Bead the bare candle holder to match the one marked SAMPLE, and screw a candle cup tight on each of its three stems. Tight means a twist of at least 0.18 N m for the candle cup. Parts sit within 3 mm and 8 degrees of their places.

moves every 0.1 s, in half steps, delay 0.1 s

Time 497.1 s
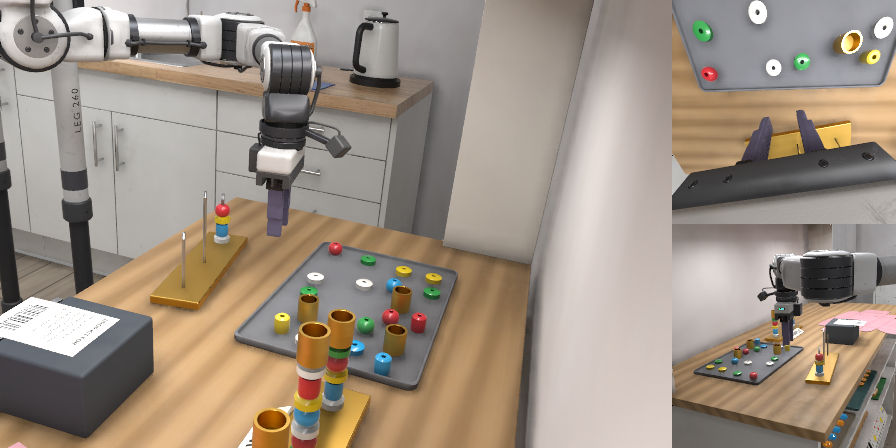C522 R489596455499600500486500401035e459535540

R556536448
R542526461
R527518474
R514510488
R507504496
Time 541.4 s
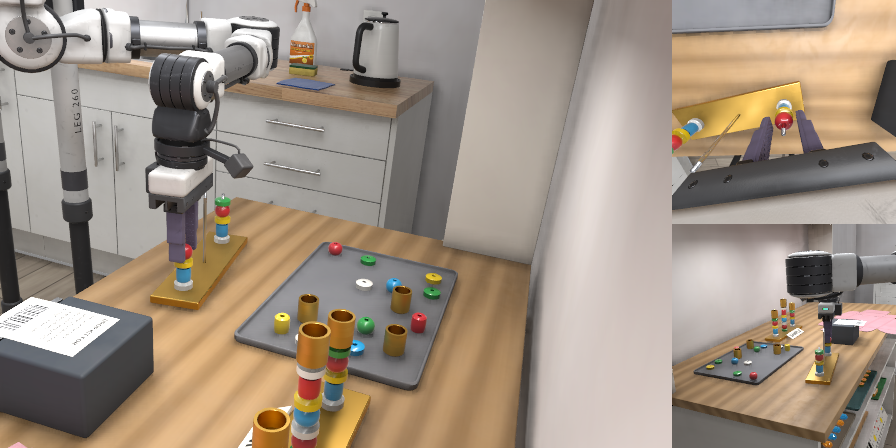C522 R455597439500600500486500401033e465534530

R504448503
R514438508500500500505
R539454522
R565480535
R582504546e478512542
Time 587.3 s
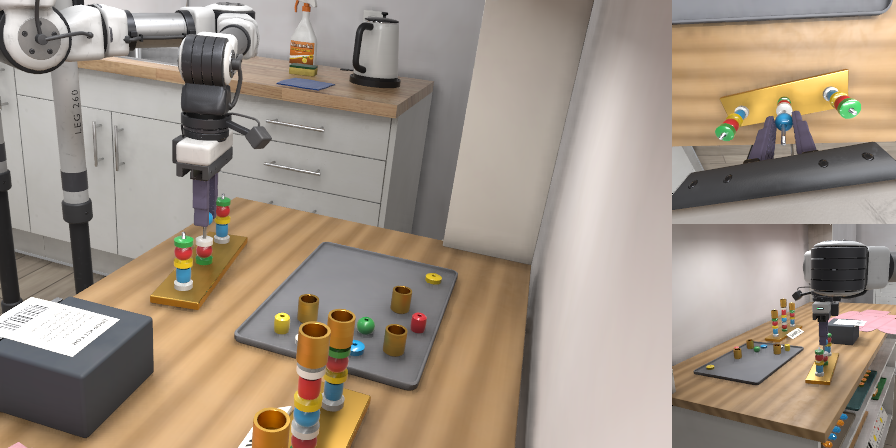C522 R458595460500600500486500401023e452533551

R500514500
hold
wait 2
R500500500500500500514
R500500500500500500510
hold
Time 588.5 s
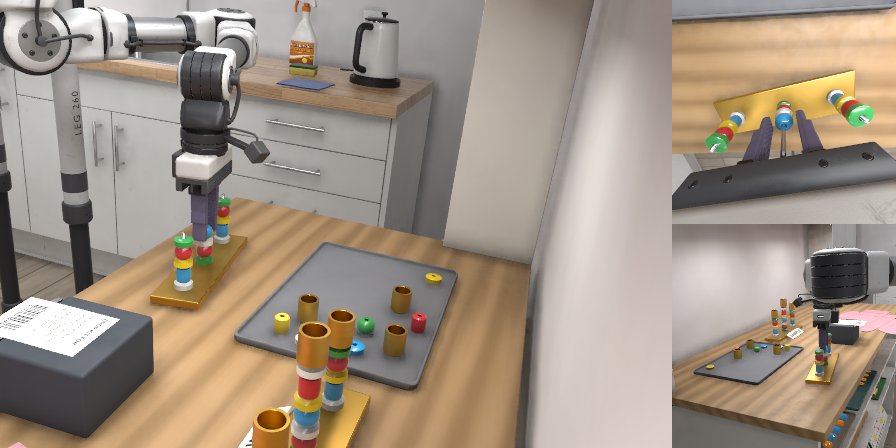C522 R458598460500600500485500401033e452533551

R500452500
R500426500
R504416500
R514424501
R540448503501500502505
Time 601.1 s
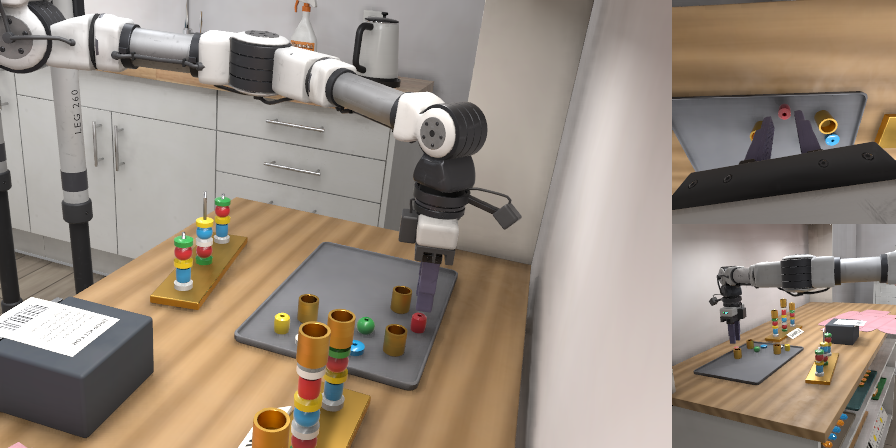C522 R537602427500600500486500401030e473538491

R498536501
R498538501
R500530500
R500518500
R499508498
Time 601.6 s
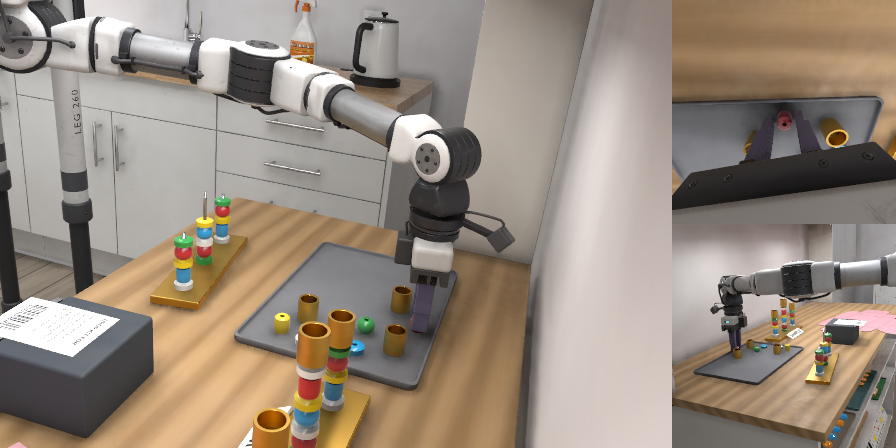C522 R537611427500600500486500401030e473542490

hold
R500500500
R500500500500502500486
hold
hold
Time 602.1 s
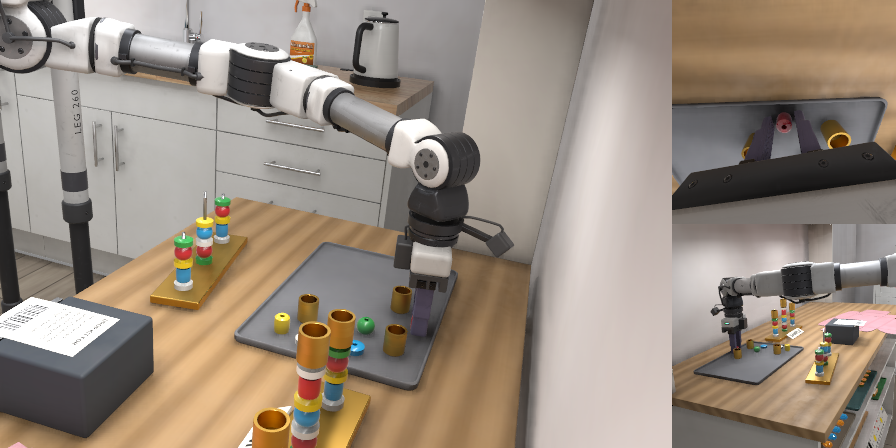C522 R537611427500600500485500401030e473542490

hold
hold
hold
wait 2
R500486500
R498468501
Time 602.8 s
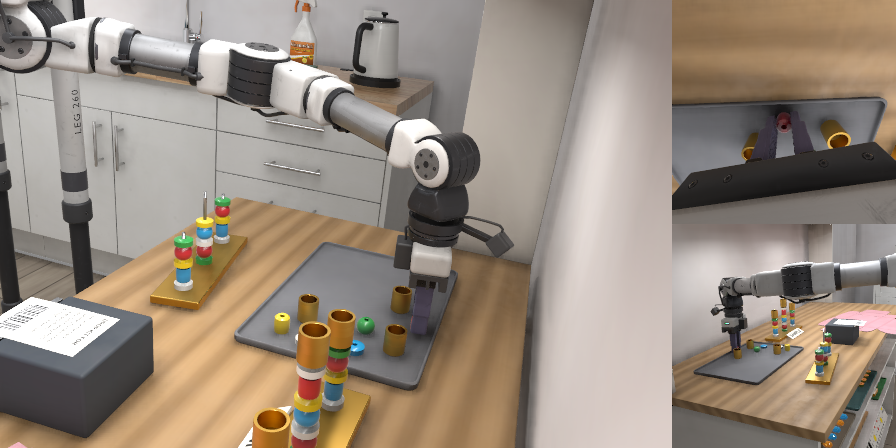C522 R537611427500600500485500401020e473541490

R489446506
R476432511
R450436521
R424448533
R409460539
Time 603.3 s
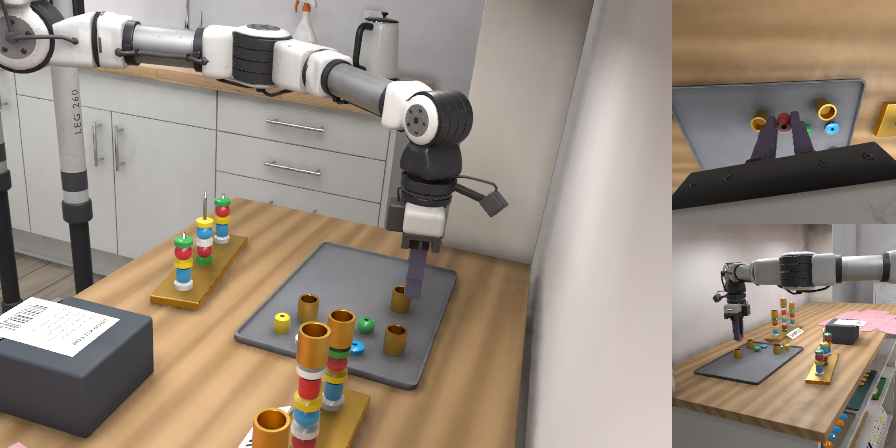C522 R529597430501600500485500401020e472533504

R406464541e481486590
R406468541
R405468539
R405468539
R405466539
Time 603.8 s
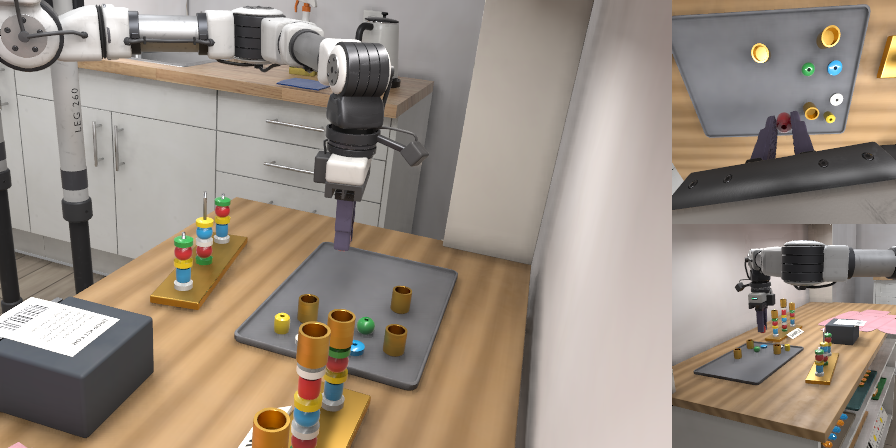C522 R504587441501600500485500401020e466528526

R405466539
R408466540
R408466540
R407468538
R408468537
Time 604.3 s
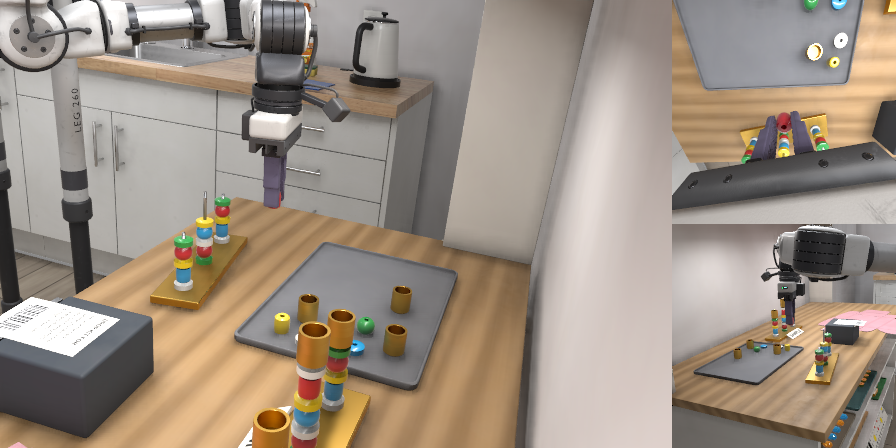C522 R479577452501600500485500401020e458522542

R416470535
R431476529499498503500
R445480521
R462486514501500502500
R478492510
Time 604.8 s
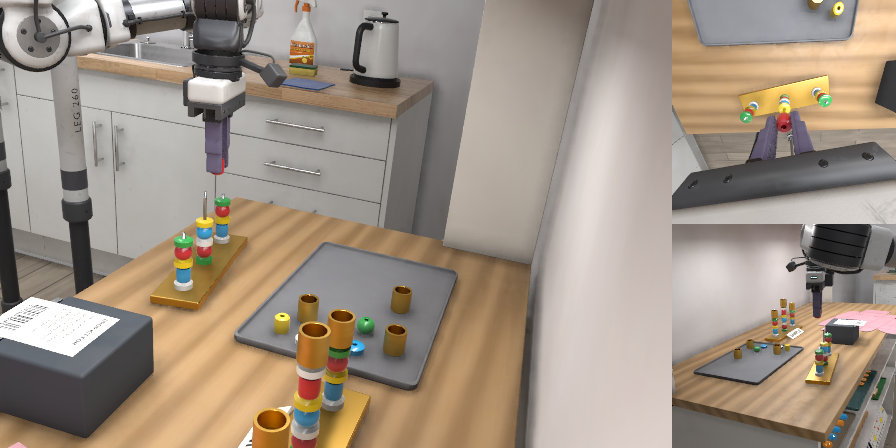C522 R460570460500600500485500401020e451519550

R491496505
R496498502
hold
hold
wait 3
R499518498
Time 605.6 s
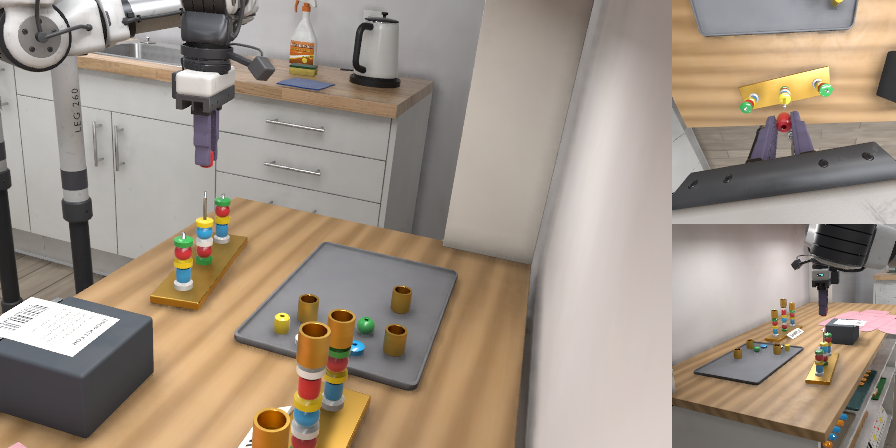C522 R458570461500600500485500401020e450518551

R499536498
R500542500
R500540500
R500534500
R500530500
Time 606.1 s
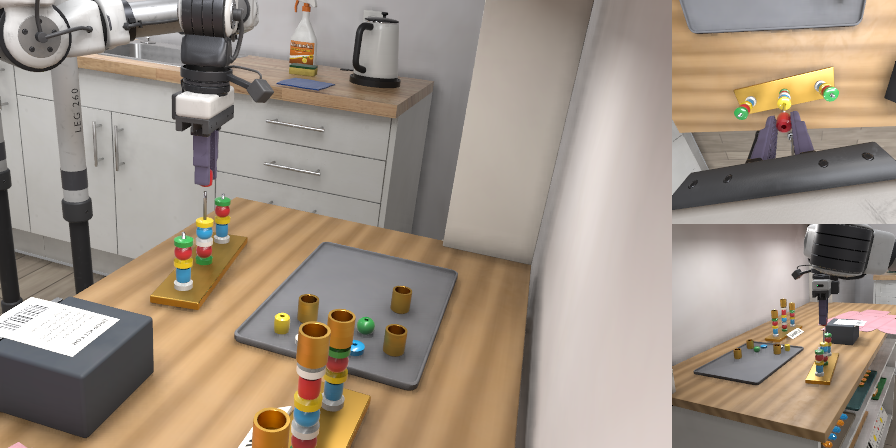C522 R458579460500600500485500401020e451523551

R500538500
R500548500
R500542500
R500528500
R500512500
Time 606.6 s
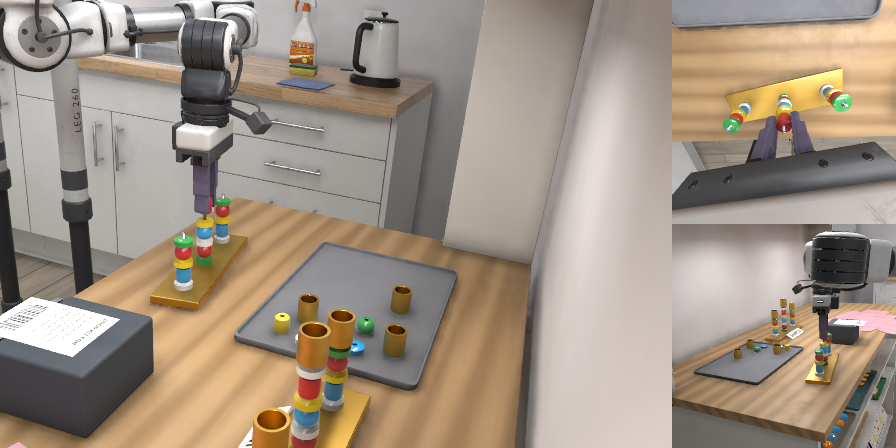C522 R458589460500600500485500401020e452528551

R500504500
hold
hold
R500500500500500500515
R500500500500500500510
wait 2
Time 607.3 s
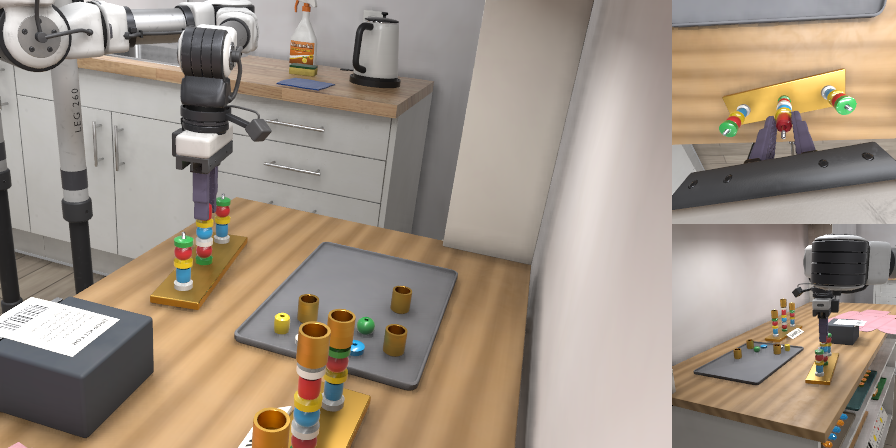C522 R458590460500600500485500401035e452528551

R500492500
R500476500
R502456499
R504436495
R516442480
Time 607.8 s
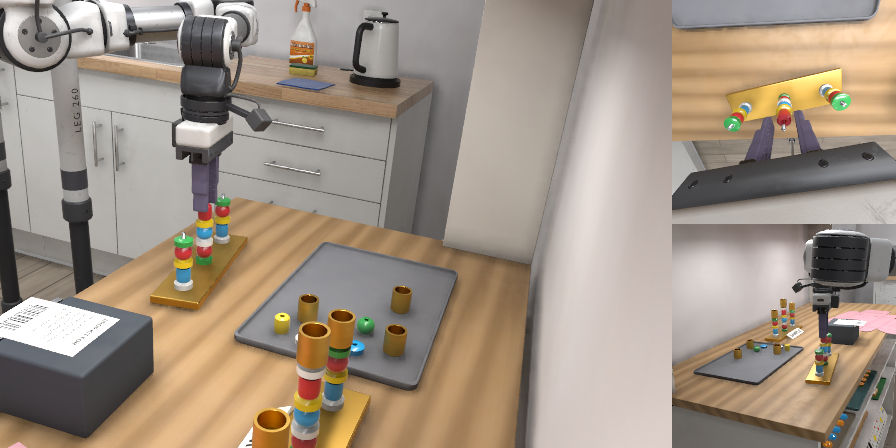C522 R458583460500600500485500401030e451524550

R538466456500504500505
R556494437500506500500
R567520427500506500500
R568538424500506500500
R568548424500508500505
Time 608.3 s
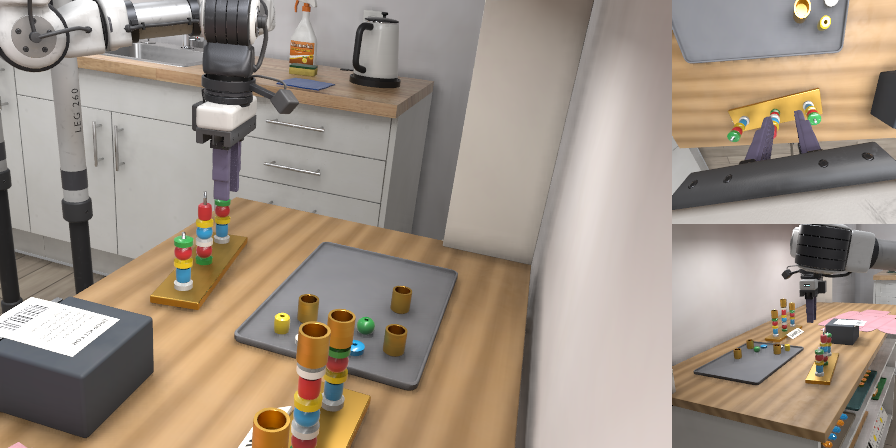C522 R471580446500600500481500402034e462523534

R566552425499508498497
R567554427499508498500e532536425
R567554427499508498500e527538425
R565552427499508498500
R557548434499508498500
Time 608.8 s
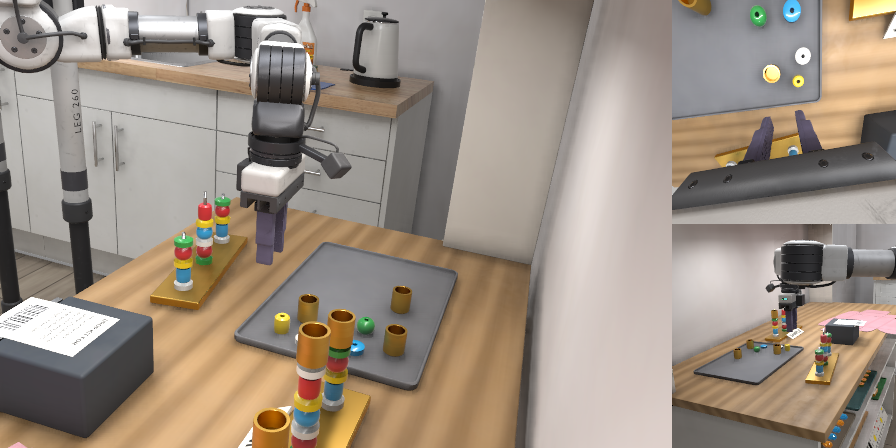C522 R489593426499600500474500403032e471532512

R550542445499508498500
R539530458499506498500
R525520475499506498500
R513512486
R506504494
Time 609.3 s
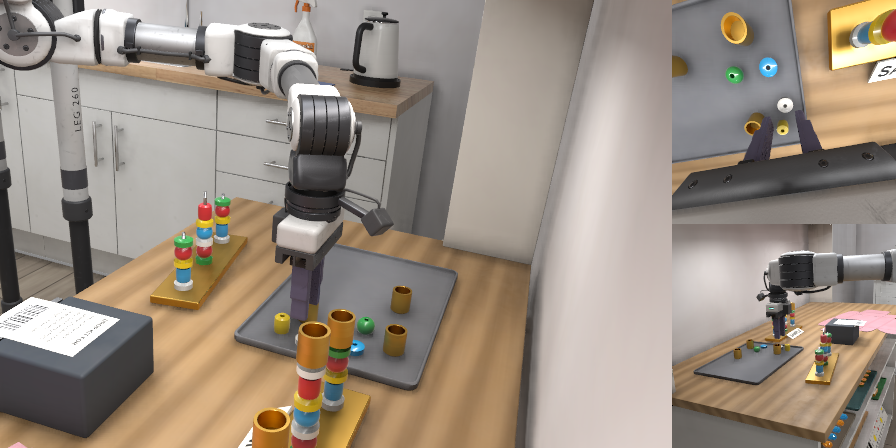C522 R499602414499600500468500405032e473536501

hold
R502500499
hold
hold
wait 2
R500514500
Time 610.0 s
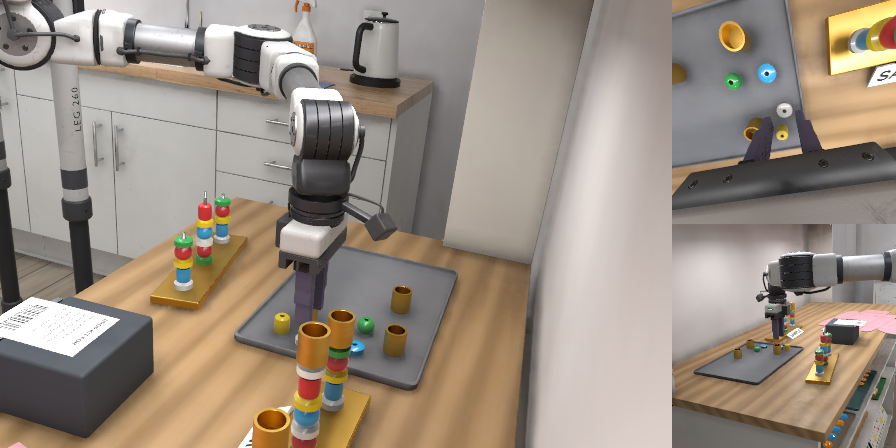C522 R499602414500600500468500405032e473536500

R500528500
R499538498
R500538500
R498532501
R500520500
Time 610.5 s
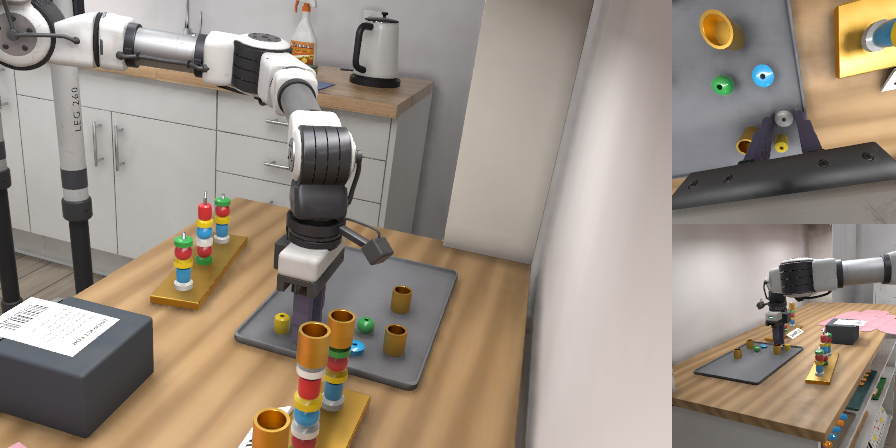C522 R499611413500600500468500405032e473540500

R500510500
hold
hold
R501500502500500500490
hold
R500500500
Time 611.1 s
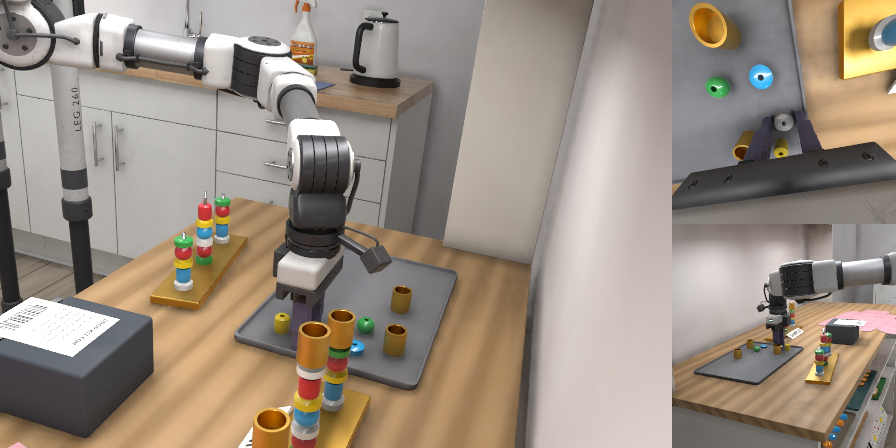C522 R499612414500600500468500405032e473540500

hold
hold
hold
R500484500500500500496
R498466501
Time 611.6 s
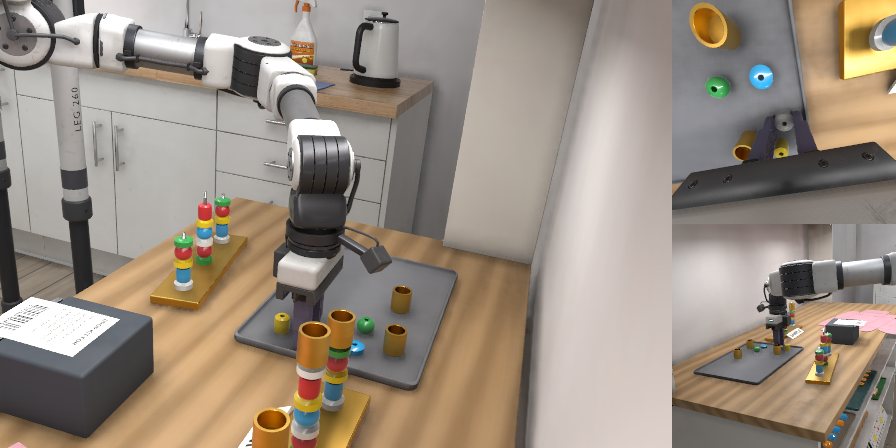C522 R499611413500600500468500405025e473540500

R491442509
R480428522500498500500
R462430544500494500500
R446440560501494502500e488474569
R438448571501494502500
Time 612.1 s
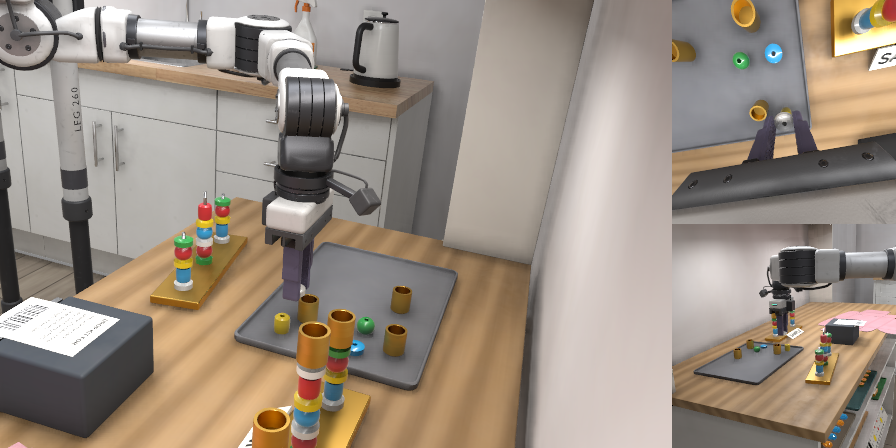C522 R492594422501600500471500404025e471531511

R435452573501494502500
R435452573501492502500
R433456573501492502500
R433456573501494502500
R436454574501494502500
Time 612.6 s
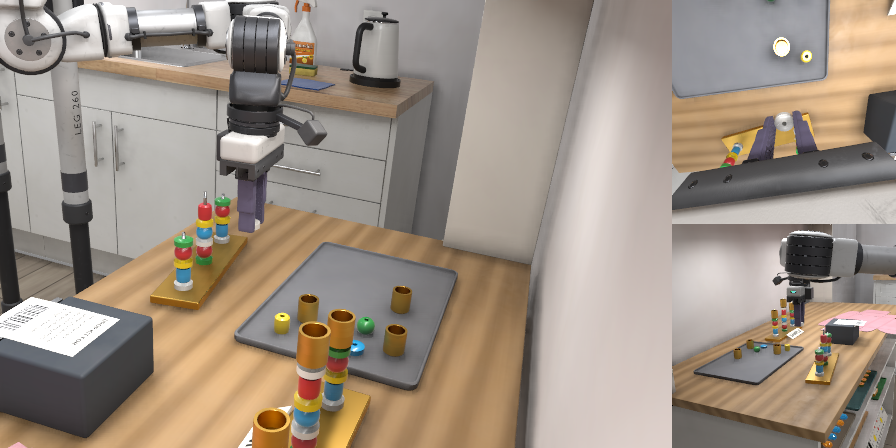C522 R474582442501600500477500403025e463524532

R438456571501492502500
R442460564501492502500
R450466555501494502500
R460474543501494502500
R473482529501494502500
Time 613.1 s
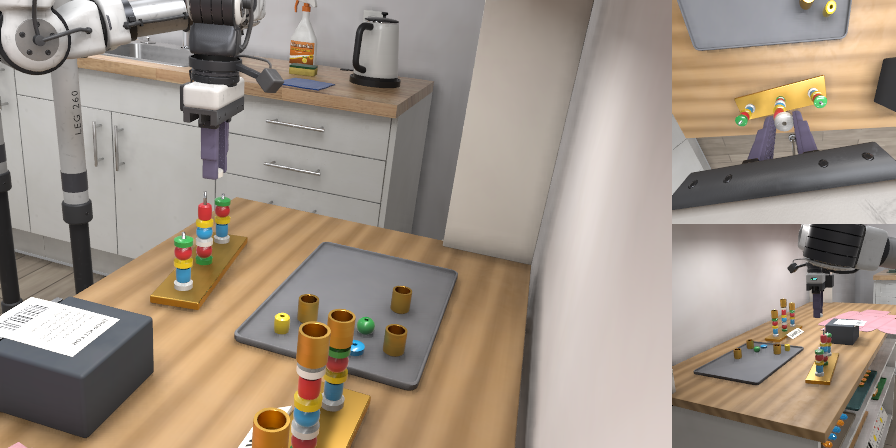C522 R460571458501600500483500401025e452519548

R485490518
R493494508500498500500
hold
hold
hold
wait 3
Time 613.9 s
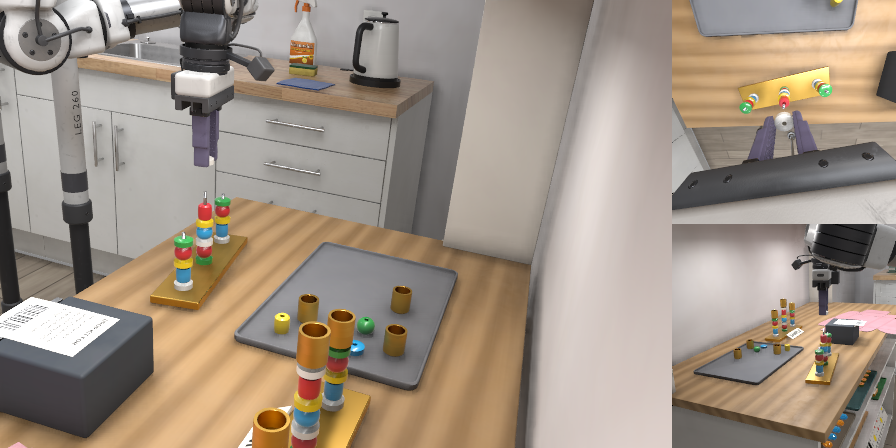C522 R458570460500600500485500401025e450518550

R500512500
R500526500
R500538500
R500542500498500501500
R500534500
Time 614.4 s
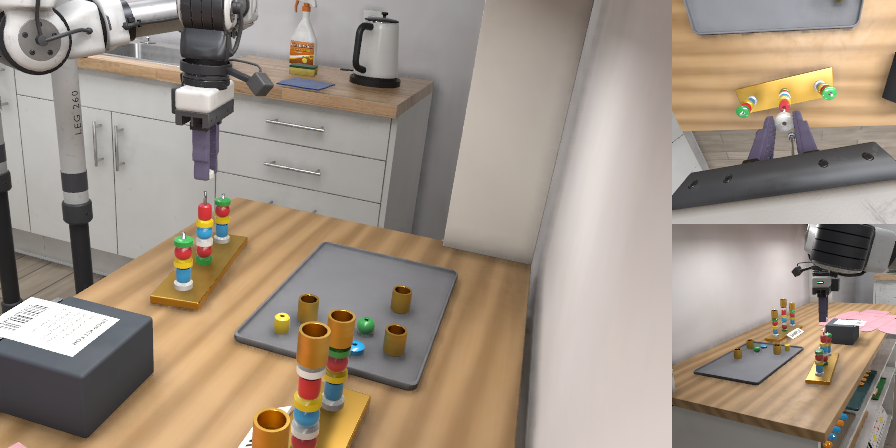C522 R458577460500600500485500401025e451522551

R501526502
R500524500
R499524498
R500520500
R500516500
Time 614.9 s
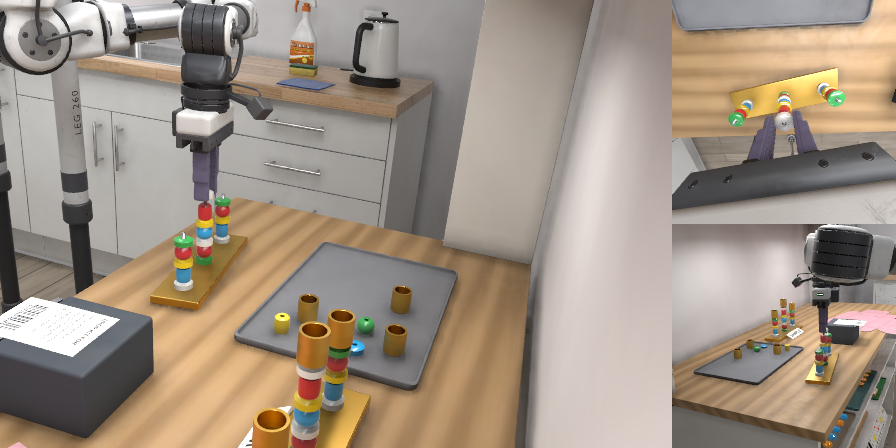C522 R458584460500600500485500401025e451525551

R500510500
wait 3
R500500500500500500514
R500500500500500500510
hold
hold
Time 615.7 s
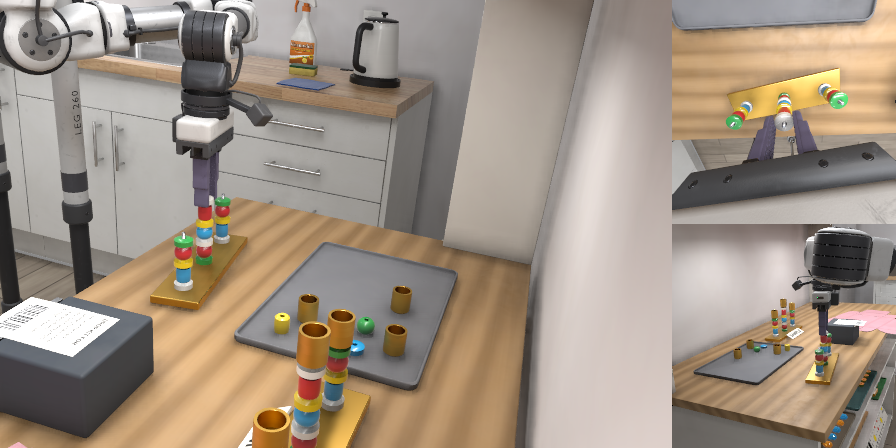C522 R458585460500600500485500401037e451526551

R500492500
R500478500
R506464494
R521456484
R542470468
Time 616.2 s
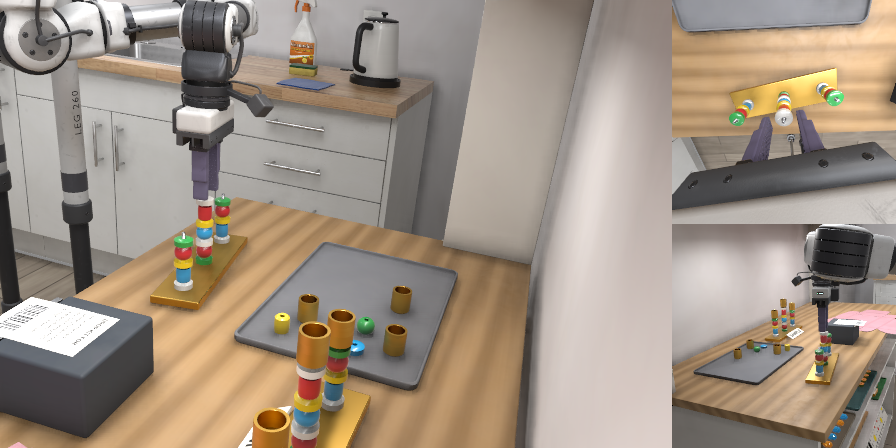C522 R459579459500600500485500401035e452522549

R562498452
R574524443500500500505
R576542440
R574554443
R572558444
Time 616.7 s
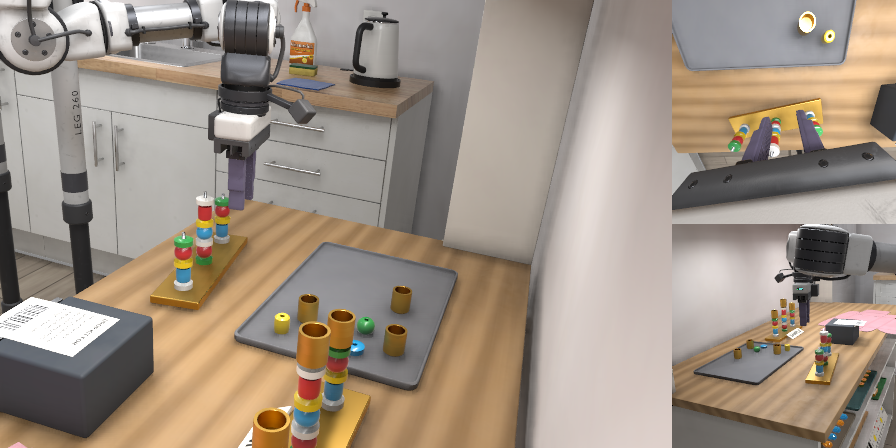C522 R477583446499600500485500401035e463525534

R570558445499500498504
R568558446499500498497
R563554454
R551546460
R538534470
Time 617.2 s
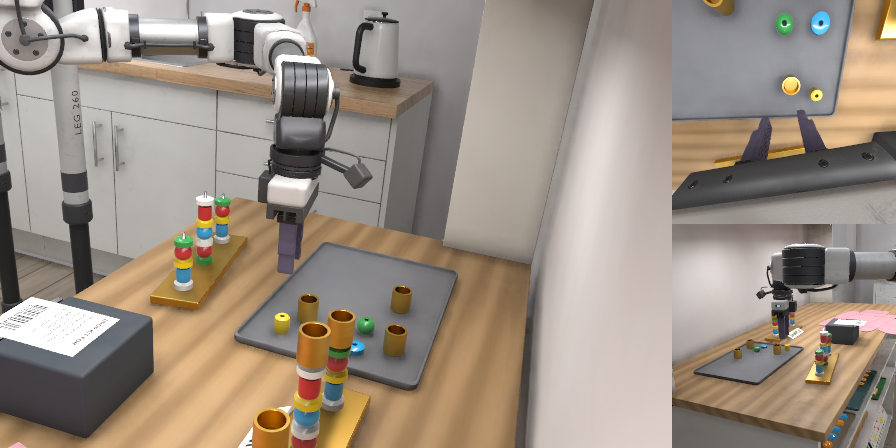C522 R494598432499600500485500401037e470533518

R526522481
R515512490
R506504494
hold
hold
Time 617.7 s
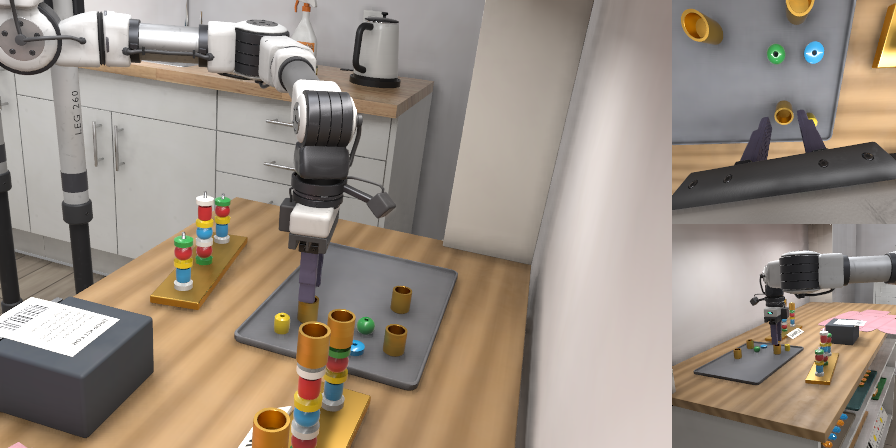C522 R499602428500600500485500401037e471535514

hold
hold
R500510500
R500522500
R500530500
R500530500
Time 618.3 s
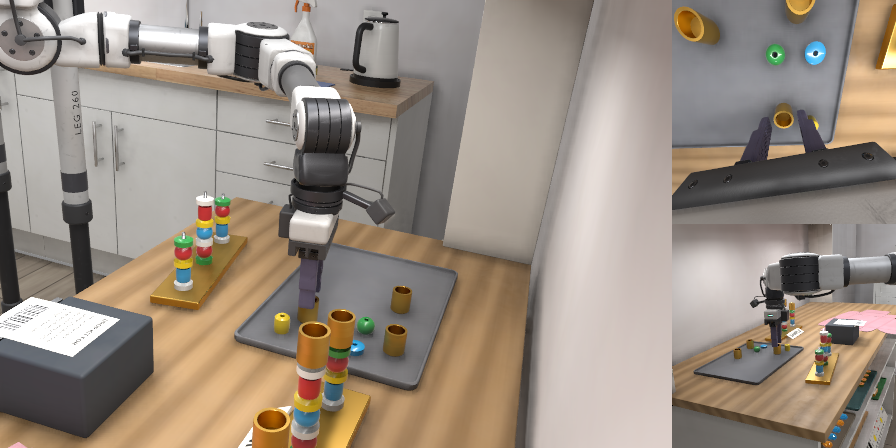C522 R499606428500600500485500401037e471537514

R500522500502500499500
R500514500e499516498
Re498514501
R500504500
hold
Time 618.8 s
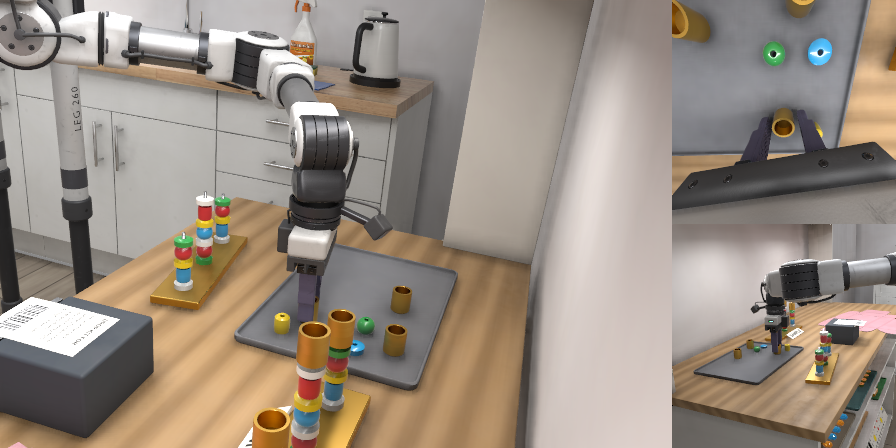C522 R499610428500600500485500401037e471540513

R500500500500500500481
hold
hold
hold
hold
hold
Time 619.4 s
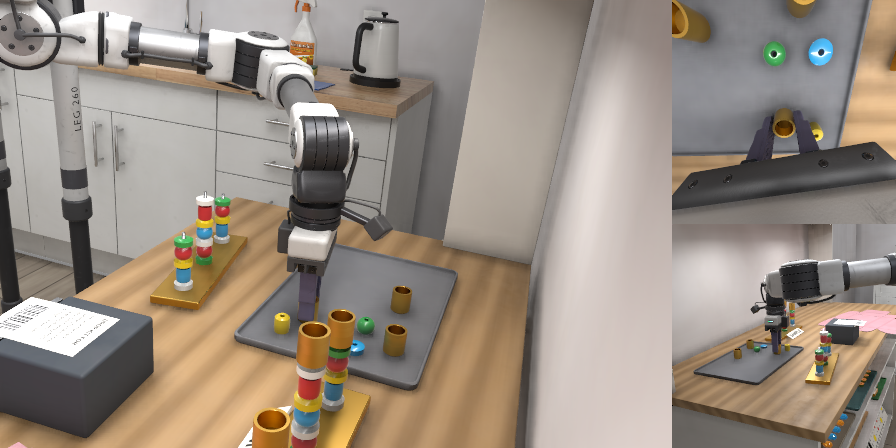C522 R499610428500600500485500401027e471540513

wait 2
R500492500
R500482500
R498468501
R497456504500496500500
R492448514500480500500
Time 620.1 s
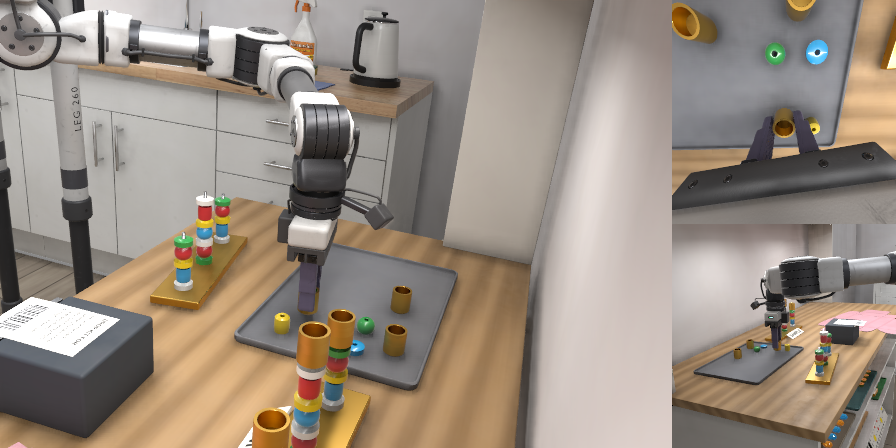C522 R499603428500600500486500401027e470536514

R482448526500460500500
R471454539500446500500
R464464550498438501500
R460470556498432501500
R459474557501426502500
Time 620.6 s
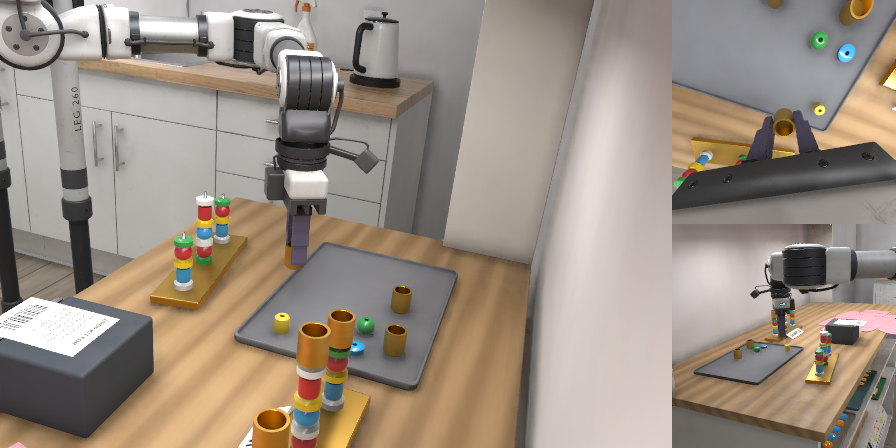C522 R491592439501600500536499407027e466530527

R459474557501422502500
R459474557500420500500e468486559
R459476557500418500500e465488561
R459476557500416500500e463486557
R459476557500414500500
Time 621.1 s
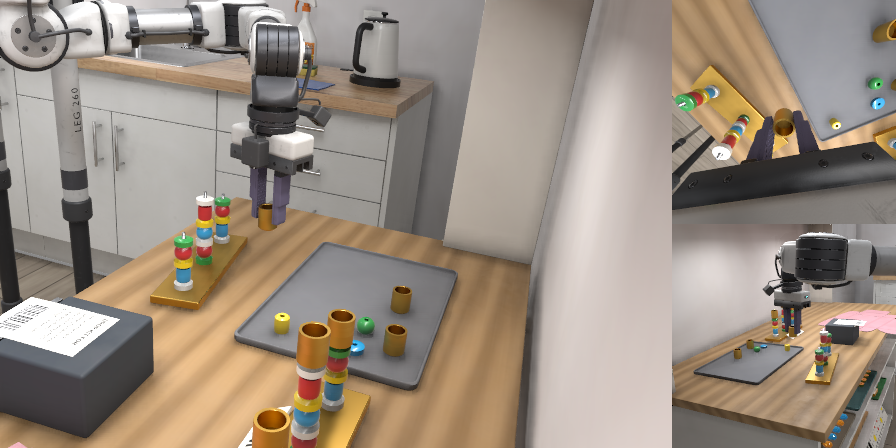C522 R480585455500600500590500457027e457526543

R459476557500414500500
R459474557500414500500
R459474557500414500500
R461476554500416500500
R464478550498418501500
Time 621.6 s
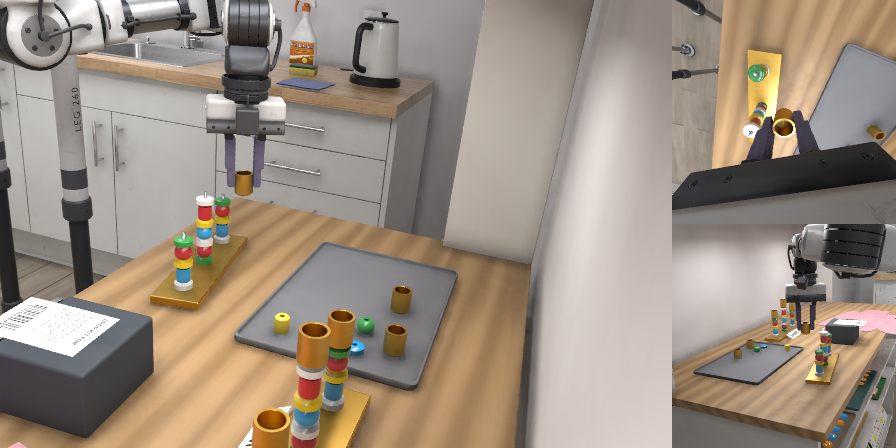C522 R469579470501600500594499535027e444519558

R470480544498422501500
R473484538501424502500
R478488530501430502500
R483490523500436500500
R489492517500442500500
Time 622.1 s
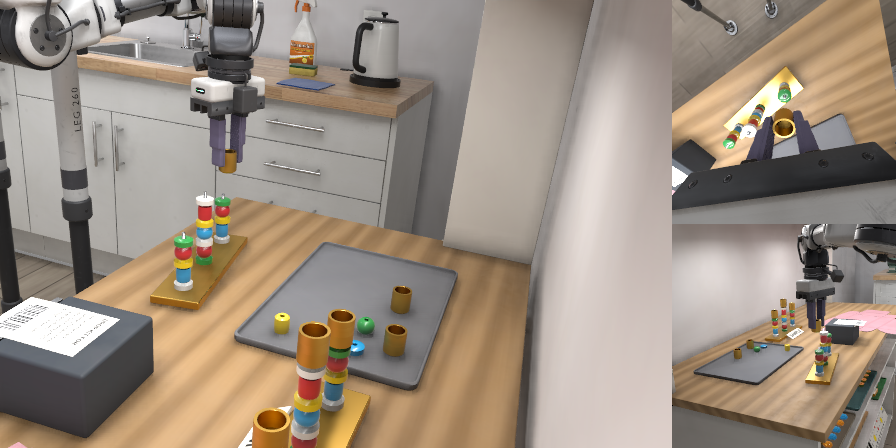C522 R462575480500600500551500586027e432513565

R492496511500450500500e485488506
R496498505500470500500e493496504
hold
hold
hold
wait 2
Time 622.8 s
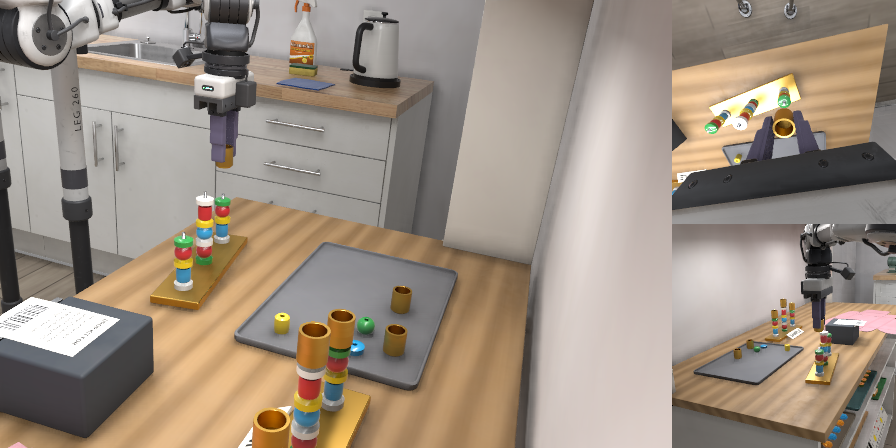C522 R461574481500600500529500596027e430511566

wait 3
R498512501
R498528501
R498540501
R498544501
R500538500
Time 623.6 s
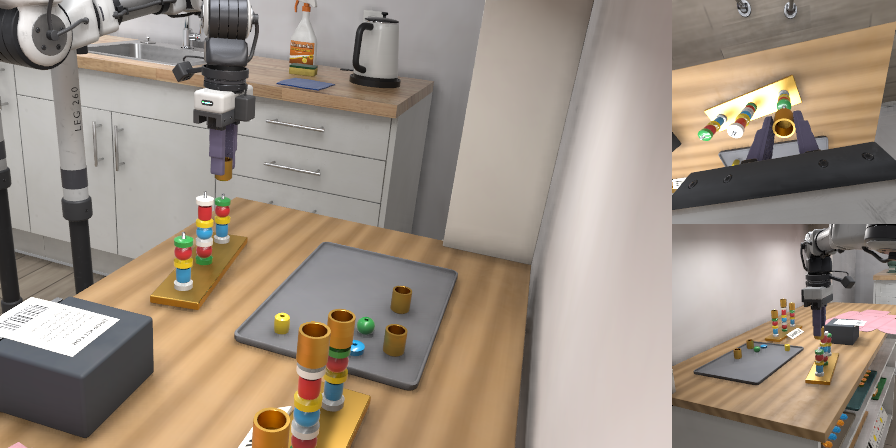C522 R461582482500600500529500596027e431515567

R500528500
R500520500
R500514500
R500506500
hold
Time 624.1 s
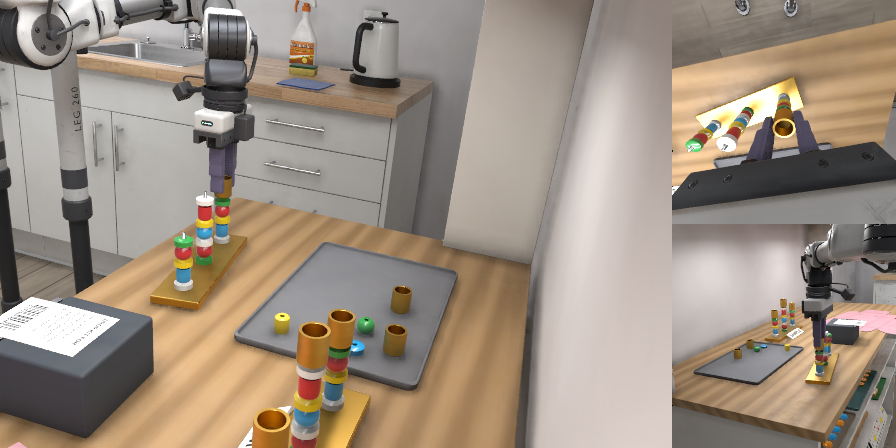C522 R461587482500600499529501596027e431517567

hold
R500502500502540499500
R500502500502584499500
R500502500500600500500
R500502500500602500500
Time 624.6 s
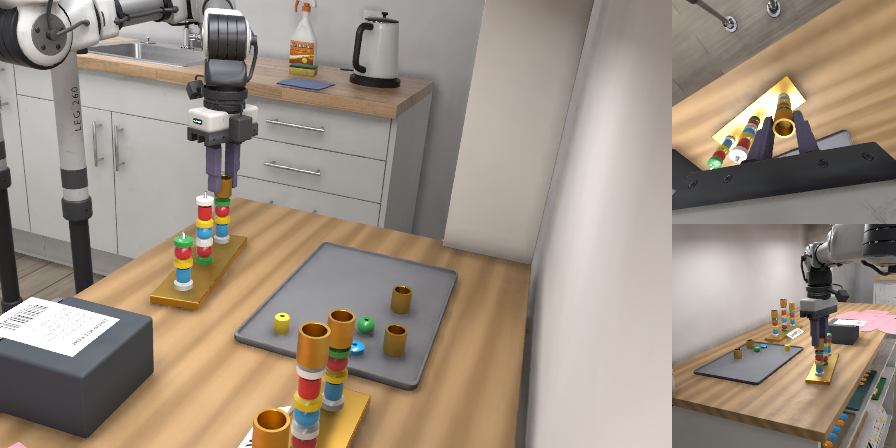C522 R461587482500600499570500571027e431519567

R500502500500602500500e503522501
R499502498500602500500
R499502498500604500500
R499502498500604500500
R499502498500602500500
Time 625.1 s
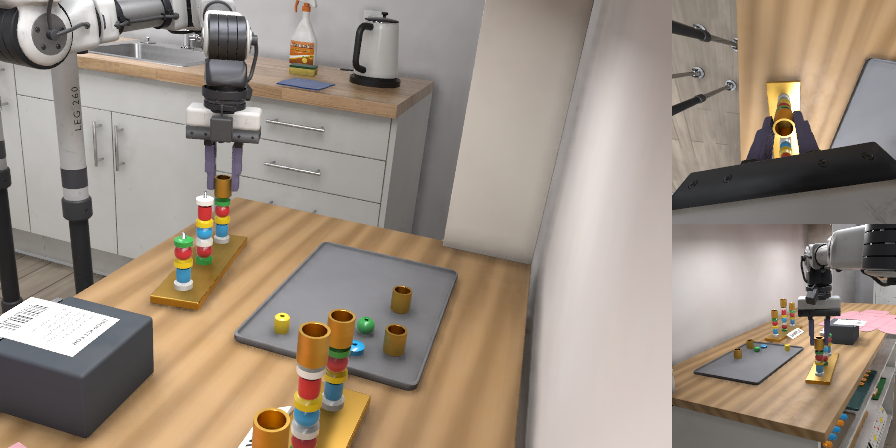C522 R461587482500600499599500485027e432523568

R499502498500602500500
R499502498500604500500
R499502498500604500500
R499502498500602500500e504520498
R497502499500602500500
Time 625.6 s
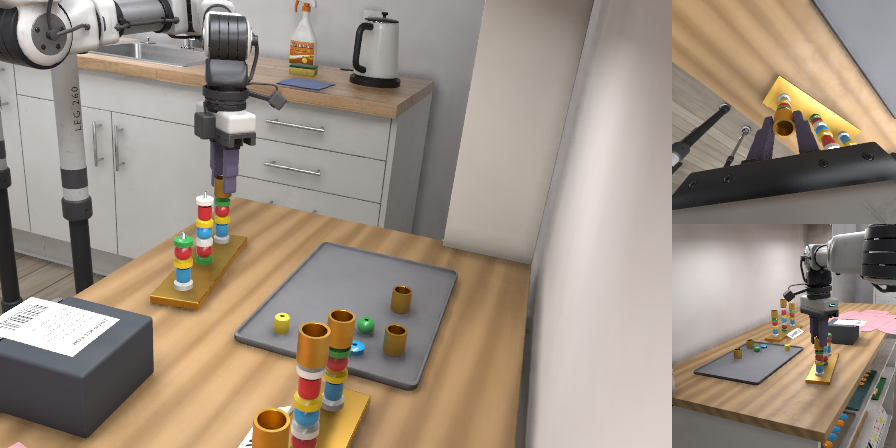C522 R461587482500600499545499411027e432526568

R496502497501604502500
R497502499501604502500
R497502499500602500500
R497502499501602502500
R497502499501604502500
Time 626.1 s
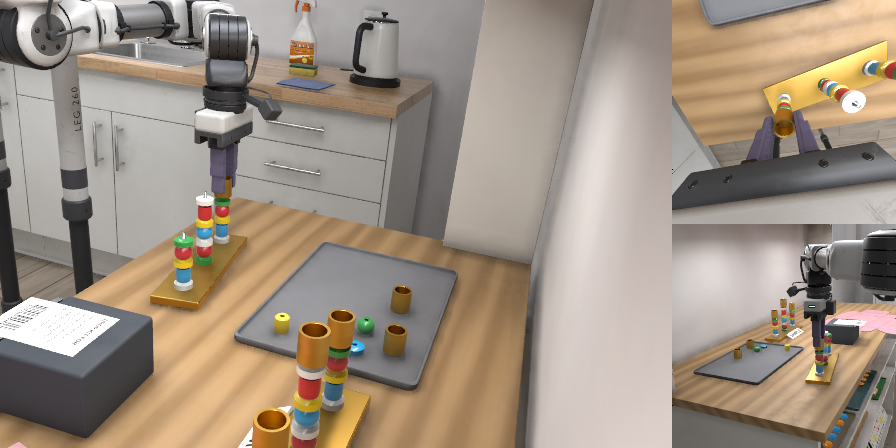C522 R461587481500600499454499411027e433528568

R497502499500596500514
R497502499500562500508
hold
R497502499503506501500
hold
